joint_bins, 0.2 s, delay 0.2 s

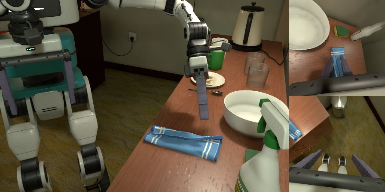R joints 92 11 -79 88 -89 101 -102, 440 3 967, 0 0 -100, 0 -100 0, 128. L joints 20 81 -27 104 78 -47 73, 529 433 873, 59 -16 -79, 62 -54 57, 28. Torso joints 329. Camera 1045 34 1315, -80 32 -51, 37 93 0

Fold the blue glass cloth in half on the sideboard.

128 128 128 128 128 128 128 255 158 103 116 126 116 77 141 57 128
